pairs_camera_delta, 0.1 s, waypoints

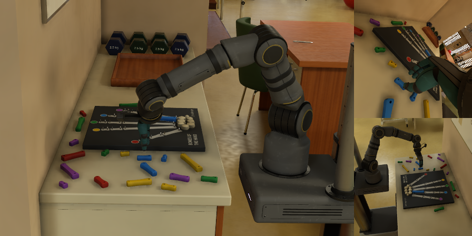R -92 72 1525, -4 92 40, -8 -40 91, 23, tips 13 21 105, 18 57 106, 3 57 105. Base. Camera 658, 4 -93 -35

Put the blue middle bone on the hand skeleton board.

position x=-2 y=+8 z=-11 rotation rx=-0.1 ry=-0.4 rz=+0.0 grip=+1 thumb thumb_x=+0 thumb_y=-1 thumb_z=+0 index index_x=+1 index_y=+0 index_z=+0 middle middle_x=+0 middle_y=+0 middle_z=+0 | base forward=+1 left=+1 turn_left=+0.0
